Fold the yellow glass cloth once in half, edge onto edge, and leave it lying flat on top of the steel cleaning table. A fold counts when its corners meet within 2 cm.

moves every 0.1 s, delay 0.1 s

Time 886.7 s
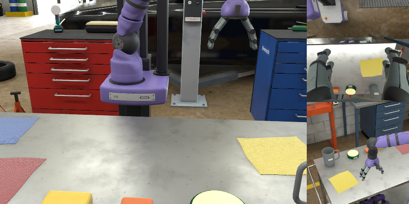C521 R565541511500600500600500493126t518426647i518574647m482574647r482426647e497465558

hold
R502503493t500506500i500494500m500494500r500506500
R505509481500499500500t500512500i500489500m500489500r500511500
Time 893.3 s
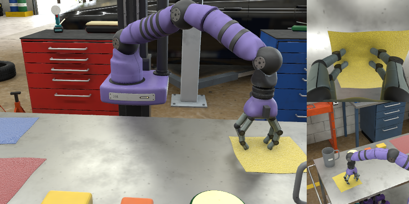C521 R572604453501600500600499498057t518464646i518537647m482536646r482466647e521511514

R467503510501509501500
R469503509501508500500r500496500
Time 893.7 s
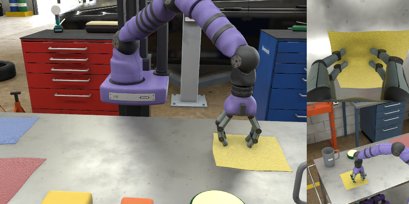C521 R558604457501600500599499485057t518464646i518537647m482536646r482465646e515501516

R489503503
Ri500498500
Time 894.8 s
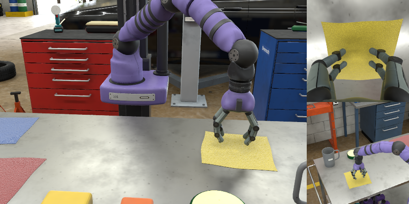C521 R559600450500600500598500480055t518464646i518535647m482536646r482463646e515503514

R505513492
R502511497
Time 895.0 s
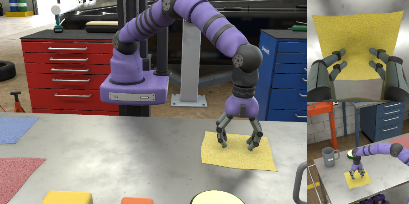C521 R560604448500600501598501479055t518464646i518535647m482536646r482463646e517510511

hold
R499502500
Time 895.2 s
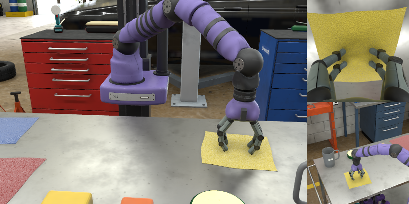C521 R560604447500600500598500479055t518464646i518535646m482536646r482463646e517510511

Ri500501500
hold
Rt500502500i500498500m500497500r500503500
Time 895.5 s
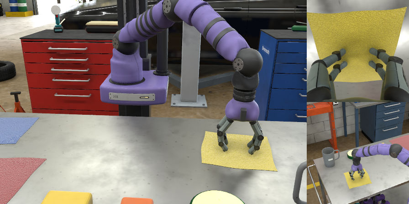C521 R560604447500600500598500479055t518464646i518535646m482536646r482464646e517510511

Rt500505500i500495500m500495500r500505500
hold
Rt500505500i500495500m500495500r500505500
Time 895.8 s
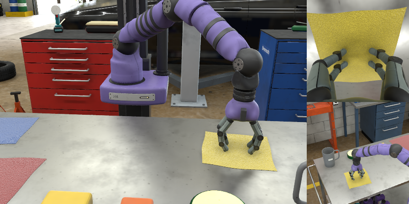C521 R560604447500600500598500479049t518468646i518533646m482533646r482467646e517510511

Rt500504500i500495500m500495500r500504500
Rt500504500i500495500r500504500
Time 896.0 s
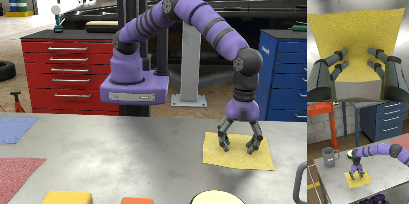C521 R560604447500600500598500479046t518470646i518531646m482532646r482468646e517510511

Rt500504500i500495500m500496500r500504500
Rt500504500i500495500m500496500r500504500
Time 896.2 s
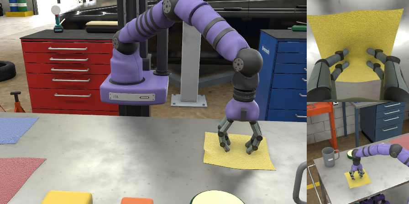C521 R560604447500600500598500479039t518473646i518528646m482529646r482470646e517510511

Rt500504500i500495500m500496500r500504500
Rt500504500i500496500m500496500r500504500
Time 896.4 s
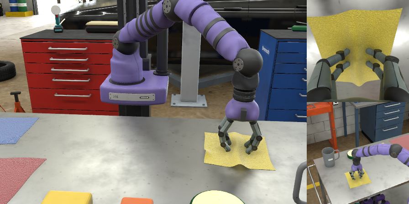C521 R560604447500600500598500479034t518475646i518525646m482527646r482472646e517510511

Rt500504500i500496500m500496500r500504500
Rt500504500i500496500m500496500r500504500
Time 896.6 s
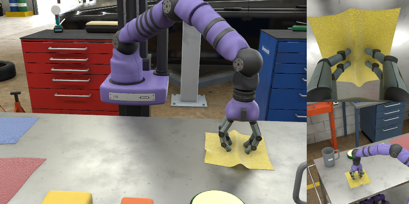C521 R560605447500600500598500479030t518478646i518523646m482525646r482474646e517510511

R500503501500500500500t500504500i500496500m500496500r500504500
Rt500504500i500496500m500496500r500504500
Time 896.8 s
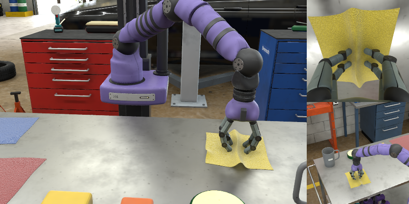C521 R560605447500600500598500479025t518480646i518521646m482523646r482476646e517510511

Rt500504501i500496501m500496501r500504501
Rt500504501i500496501m500496501r500504501
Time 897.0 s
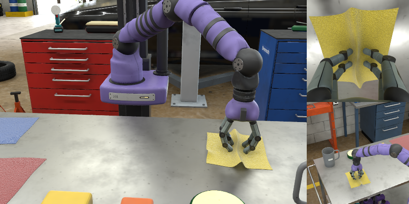C521 R560605447500600500598500479020t518482646i518519646m482520646r482478646e517510511

Rt500504500i500496500m500496500r500504500
R499503500t500505500i500495500m500495500r500505500
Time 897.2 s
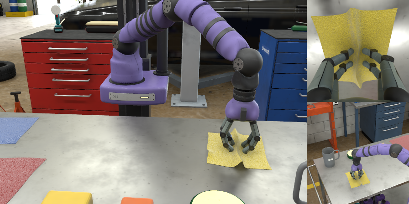C521 R560604447500600500598500479016t518485647i518517647m482518647r482481647e517510511

Rt500505500i500495500m500495500r500505500
Rt500505500i500495500m500495500r500504500
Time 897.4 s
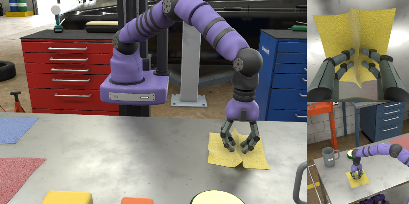C521 R560604447500600500598500479011t518487646i518515646m482516646r482483646e517510511

Rt500505500i500495500m500495500r500504500
R500502501t500505500i500495500m500495500r500505500
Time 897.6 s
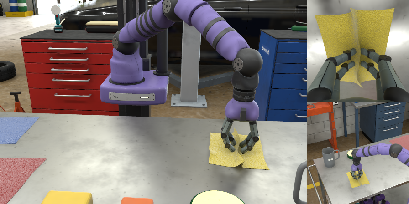C521 R560604447500600500598500479004t518491646i518511646m482513646r482486646e517510511

Rt500504500i500495500m500496500
R500503501t500505500i500495500m500495500r500504500
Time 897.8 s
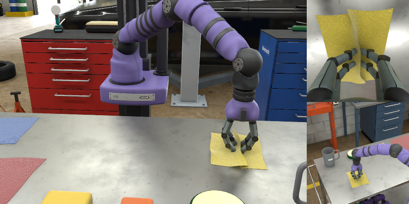C521 R560604447500600500598500479002t518492647i518510647m482510647r482488646e517510511

Rt500501499i500497499m500495500r500505500
Ri500499499m500495500
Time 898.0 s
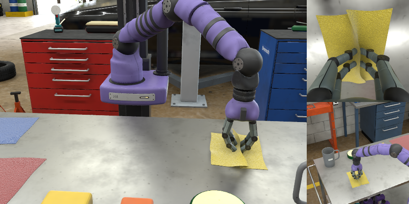C521 R560604447500600500598500479002t518492648i518510648m482509647r482489647e517510511

R500503501t500500499m500494500r500505500
Rm500496500r500501500
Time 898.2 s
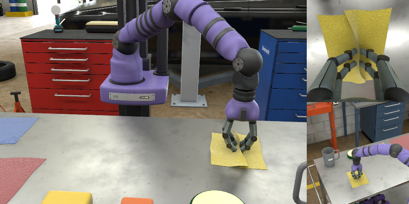C521 R560604447500600500598500479002t518492647i518510647m482508647r482490647e517510511

Rt500504498i500494498m500494497r500506497
Ri500493498r500507497
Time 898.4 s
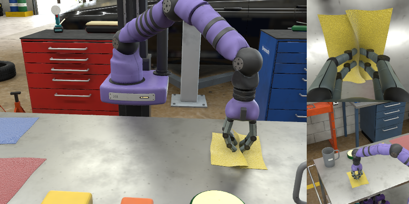C521 R560604447500600500598500479002t518492647i518510647m482507648r482489647e517510511

Rm500494497
Rt500504499
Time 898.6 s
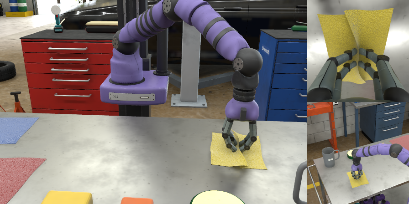C521 R560604447500600500598500479000t518492647i518508647m482507647r482490647e517510511

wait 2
R500493500
R500486501
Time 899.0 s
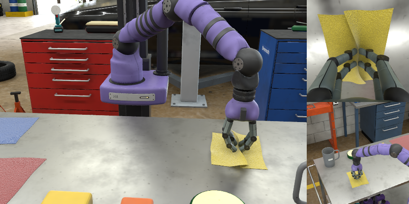C521 R560604447500600500598500479000t518492647i518509647m482507647r482490647e517509511

R499478501
R497472501500500499500
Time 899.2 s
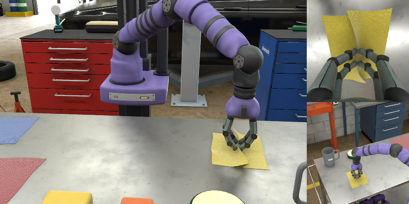C521 R560600447500600500598500479000t518492647i518509647m482507647r482491647e516507512

R496469503499499496500
R493470502498499492500
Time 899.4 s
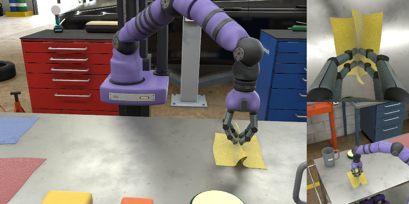C521 R560594448502600500598498480000t518492647i518509647m482507647r482491647e514502514

R490475500498500491500
R490480500499499492500
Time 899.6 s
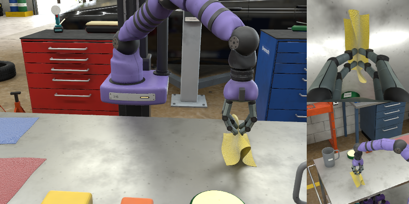C521 R558588448508600498598491480000t518492647i518509647m482507647r482491647e509496515

R494488500499499495500
R498496500500500498500
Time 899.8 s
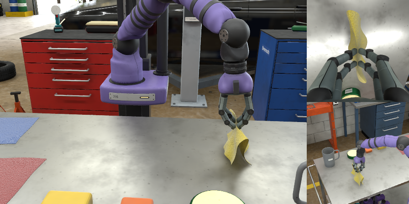C521 R556584448514599497597486481000t518492647i518509647m482507647r482491647e505493516

R501500501
hold
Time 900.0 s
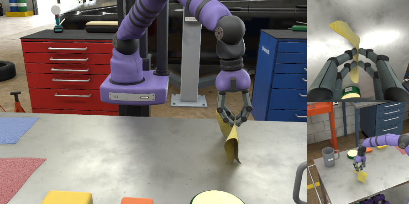C521 R556583448515599497597485481000t518492647i518509647m482507647r482491647e505493516

hold
hold
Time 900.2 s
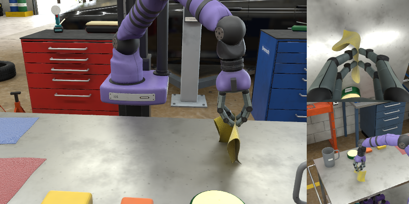C521 R556583448514599497597485481000t518492647i518509647m482507647r482491647e505493516

R501500502
R502500502
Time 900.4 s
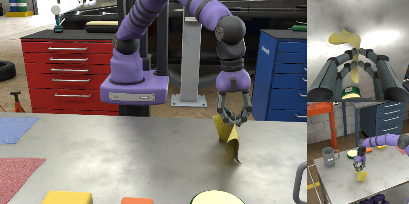C521 R556583448514599497597485481000t518492647i518509647m482507647r482491647e505493516

R501500501
hold
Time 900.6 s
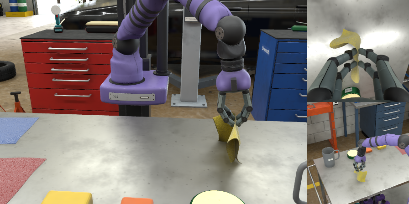C521 R557583448514599497597485481000t518492647i518509647m482507647r482491647e506493516

hold
hold
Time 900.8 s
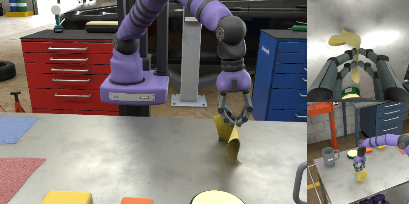C521 R557584448514599497597485481000t518492647i518509647m482507647r482491647e506493516

R500499501
R500500500
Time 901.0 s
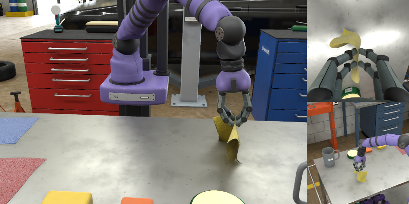C521 R556583448514599497597485481000t518492647i518509647m482507647r482491647e505493516

R496502501499500496500
R486506504498499489500
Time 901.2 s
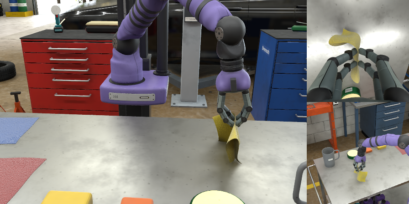C521 R556584448515599497597484481000t518492647i518509647m482507647r482491647e504492516

R477510505497499484500
R473514505497499482500
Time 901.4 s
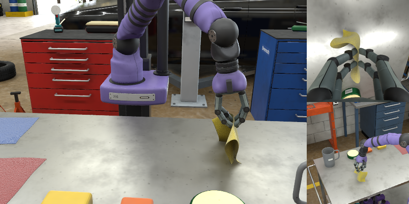C521 R553586449525597496595474482000t518492647i518509647m482507647r482491647e496488516

R471517506497500482500
R467521506497500482500
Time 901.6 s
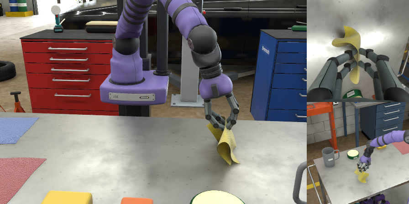C521 R549588450535593494592464483000t518492647i518509647m482507647r482491647e491486515

R464522507496500483500
R460522507497500483500t500504498
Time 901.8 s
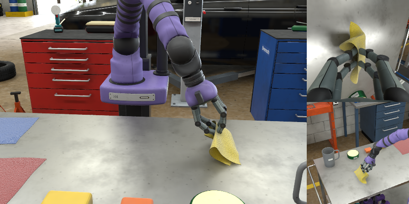C521 R540594451550586491585449484000t518492647i518509647m482507647r482491647e471487510

R459518508497500485500
R457512507498500490500e438516497
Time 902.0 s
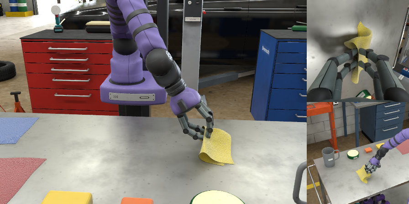C521 R531598453560579489578439485000t518493647i518509647m482507647r482491647e453491507

R457508509499500495500
R460506511500499497500
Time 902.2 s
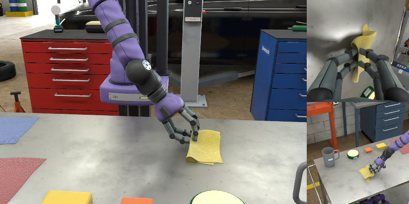C521 R522600454565575488574434486000t518492647i518509647m482507647r482491647e443493508

R462505507500499498500
R469504504500500498500
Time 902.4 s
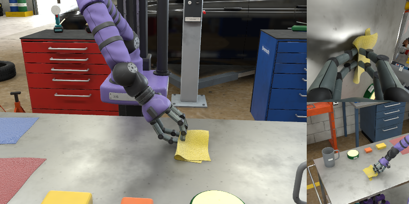C521 R514602457566574488573433487000t518492647i518509647m482507647r482491647e436494510

R480502503
R491501501
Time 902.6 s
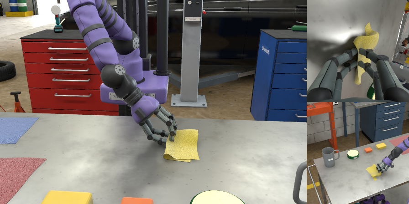C521 R508602458567573488572432487000t518492647i518509647m482507647r482491647e432495511

R498501500
hold
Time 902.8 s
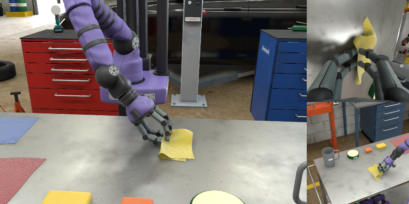C521 R506602457567573488572432487000t518492647i518509647m482507647r482491647e432495511

hold
hold
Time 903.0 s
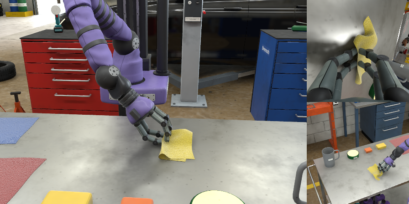C521 R506603458567573488572432487000t518492647i518509647m482507647r482491647e431495511

hold
R503500500
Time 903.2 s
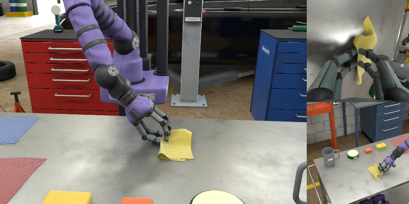C521 R506603457567573488572432487000t518492647i518509647m482507647r482491647e431495511

R504499500
hold
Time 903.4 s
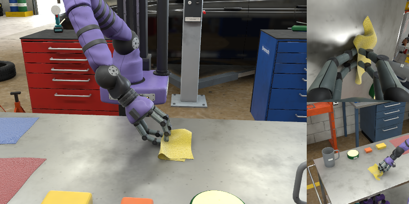C521 R506603458567573488572432487000t518492647i518509647m482507647r482491647e432495511

hold
hold
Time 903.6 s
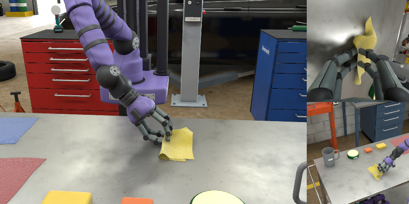C521 R507602457567573488572432487000t518492647i518509647m482507647r482491647e432495511

Ri500495498m500495498r500505498
R498500501t500498499i500501499m500501499r500500499
Rt500492500i500507500m500508500r500494500
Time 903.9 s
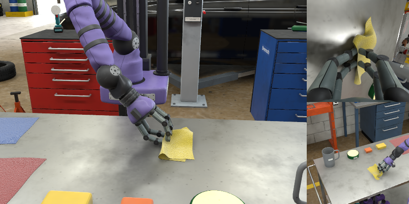C521 R507602458567573488572432487000t518492647i518509647m482507647r482491647e432495511

R499500500t500490500i500509500m500511500r500491500
Ri500509500m500510500
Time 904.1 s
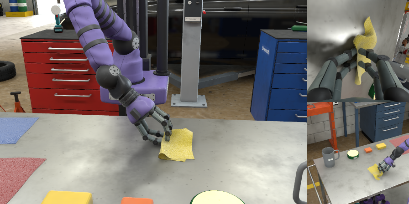C521 R506602458567573488572432487007t518488646i518511646m482510647r482488646e432495511

Ri500505500
hold
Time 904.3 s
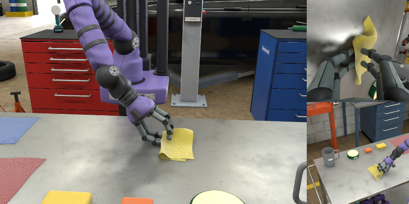C521 R506602458567573488572432487018t518483646i518517646m482517647r482485646e432495511

Rt500498500r500496500
R499500500500500501500
